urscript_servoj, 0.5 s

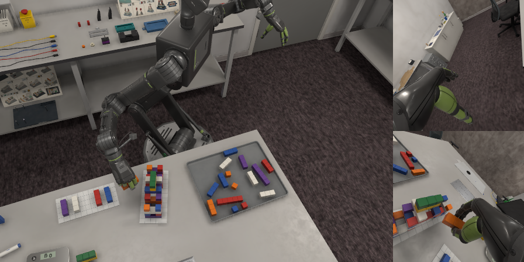R joints -48 26 87 105 72 -80 -24, 77 -647 200, 1 0 -100, 88 -48 0, 19, tips 15 30 124, 24 64 125, 7 64 125, -10 43 56, -22 41 51. L joints 19 71 13 134 73 -98 38, 366 344 367, 0 0 -100, -100 0 0, 96, tips 15 12 123, 21 -106 124, 4 -106 125, -13 -107 122, -28 -104 102. Torso joints 446. Base. Camera 542 -1142 1469, -21 55 -81, 90 42 6
servoj([-0.8385, 0.4553, 1.5160, 1.8325, 1.2551, -1.3933, -0.4248]) # right
rq_move(204) # right
set_thumb([0.015, 0.030, 0.124]) # right
set_index([0.024, 0.064, 0.125]) # right
set_middle([0.007, 0.064, 0.125]) # right
set_ring([-0.010, 0.043, 0.056]) # right
set_little([-0.022, 0.041, 0.051]) # right
servoj([0.3381, 1.2444, 0.2203, 2.3324, 1.2763, -1.7109, 0.6558]) # left
rq_move(0) # left
set_thumb([0.015, 0.012, 0.123]) # left
set_index([0.021, -0.106, 0.124]) # left
set_middle([0.004, -0.106, 0.125]) # left
set_ring([-0.013, -0.107, 0.122]) # left
set_little([-0.028, -0.104, 0.102]) # left
set_torso([0.446])
set_base([0.000, 0.000, 0.0000])

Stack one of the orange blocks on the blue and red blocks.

servoj([-0.7887, 0.3700, 1.5191, 1.4888, 1.1766, -1.1925, -0.6097]) # right
rq_move(243) # right
set_thumb([0.019, 0.059, 0.112]) # right
set_index([0.021, 0.049, 0.120]) # right
set_middle([0.006, 0.051, 0.119]) # right
servoj([0.3387, 1.2448, 0.2193, 2.3326, 1.2761, -1.7107, 0.6561]) # left
set_base([0.000, 0.000, 0.0001])
